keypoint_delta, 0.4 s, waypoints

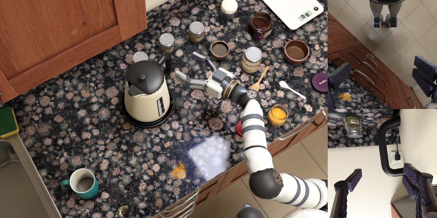R 73 1263 684, -81 9 57, -58 -9 -81, 86. L 218 1300 156, 7 100 -2, -23 0 -97, 120. Camera 1434, 0 92 39, 100 0 0

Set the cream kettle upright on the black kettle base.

R512471496521520524481514471 L500500500500499500501499500
